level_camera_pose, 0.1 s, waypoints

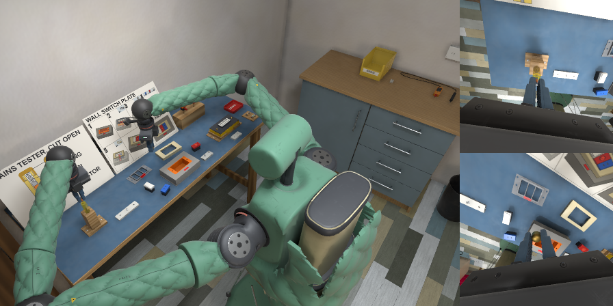R -355 994 1091, 0 100 0, -4 0 100, 18. L -566 975 789, 0 100 0, 70 0 72, 6. Camera 1987, 0 69 73, 100 0 0
R411748523500600500496500600018 L358744447500600500570500572006

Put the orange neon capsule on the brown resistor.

R411748523500600500496500600012 L358745447500600500570500572006
